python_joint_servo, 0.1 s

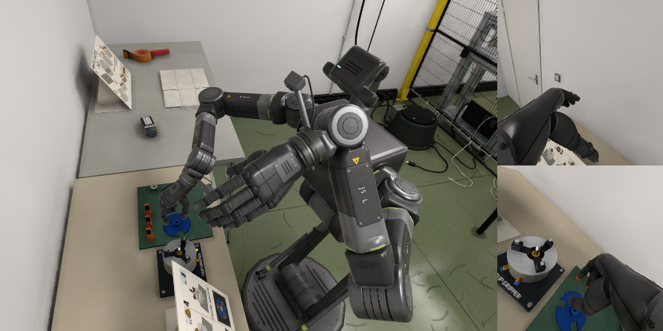R joints 76 49 -86 113 43 -70 73, 494 -169 931, 1 5 -100, 100 0 1, 23, tips 15 21 124, 15 74 125, 6 44 74, -10 41 65, -21 39 59. L joints 103 37 -40 105 50 -107 97, 498 188 1420, 60 -48 -64, -73 -66 -20, 96, tips 15 12 123, 21 -106 124, 4 -106 125, -13 -107 122, -28 -104 102. Torso joints 324. Base. Camera 653 534 1818, -38 -63 -67, -89 46 7
right.servo_j([1.319, 0.859, -1.499, 1.980, 0.750, -1.217, 1.267])
right.gripper.move(0.023)
right.move_thumb(0.015, 0.021, 0.124)
right.move_index(0.015, 0.074, 0.125)
right.move_middle(0.006, 0.044, 0.074)
right.move_ring(-0.010, 0.041, 0.065)
right.move_little(-0.021, 0.039, 0.059)
left.servo_j([1.798, 0.637, -0.694, 1.824, 0.873, -1.873, 1.685])
left.gripper.move(0.096)
left.move_thumb(0.015, 0.012, 0.123)
left.move_index(0.021, -0.106, 0.124)
left.move_middle(0.004, -0.106, 0.125)
left.move_ring(-0.013, -0.107, 0.122)
left.move_little(-0.028, -0.104, 0.102)
torso.move(0.324)
base.move(0.000, 0.000, 0.000)

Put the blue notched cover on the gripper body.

right.servo_j([1.227, 0.927, -1.470, 2.049, 0.633, -1.278, 1.584])
right.move_index(0.015, 0.073, 0.125)
right.move_ring(-0.010, 0.041, 0.066)
left.servo_j([1.800, 0.636, -0.694, 1.822, 0.872, -1.874, 1.684])
torso.move(0.323)
